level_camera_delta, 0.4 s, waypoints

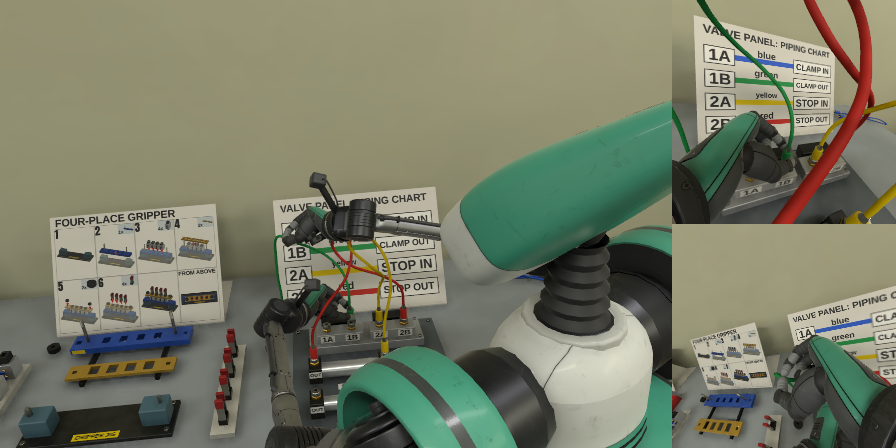R -142 516 962, -84 54 9, 10 0 99, 0, tips 18 35 107, 19 51 108, 7 44 66, -10 42 59, -22 41 53. L -16 713 962, 76 63 17, 8 16 -98, 4, tips 15 -33 124, 16 -58 126, 7 -45 63, -11 -43 56, -22 -42 51. Base. Camera 1673, -3 45 89, 100 6 0

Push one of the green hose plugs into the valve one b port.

R500500500500500500500t500505497i501495498m500500500r500500500l501500500 L501503500500500500496t501491498i502509497m500501500r500500500l501500501 B500500500
